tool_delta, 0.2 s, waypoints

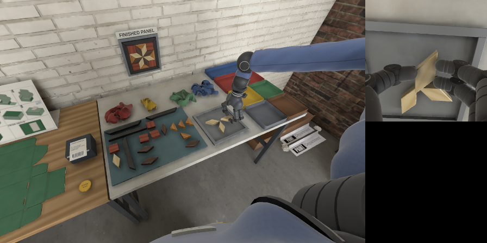R 288 692 653, 0 100 0, 45 0 -89, 26, tips 0 -26 160, 15 23 160, -15 23 161. Camera 1539, 0 74 67, 100 0 0

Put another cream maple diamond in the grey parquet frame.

R499501510500500500485t500516491i500488495m500487494
